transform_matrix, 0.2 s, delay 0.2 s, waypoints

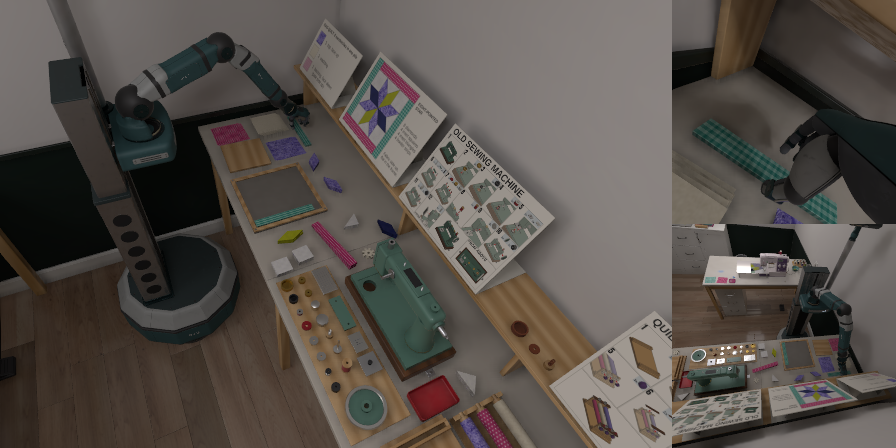R 708 188 35, 0 19 -98, 100 0 0, 27, tips 15 18 124, 15 76 126, 6 43 74. Base. Camera 97 -1354 1247, 32 58 -75, 91 -42 7
matrix: -0.003 1.000 -0.001 0.708 0.983 0.003 0.186 0.188 0.186 0.000 -0.983 0.035; gripper: 0.027; thumb: 0.015 0.018 0.124; index: 0.015 0.076 0.126; middle: 0.006 0.043 0.074
base: 0.000 0.000 0.000

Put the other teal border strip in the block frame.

matrix: 0.001 1.000 0.003 0.710 0.982 -0.002 0.188 0.188 0.188 0.003 -0.982 0.026; index: 0.016 0.076 0.126
base: 0.000 0.000 -0.001
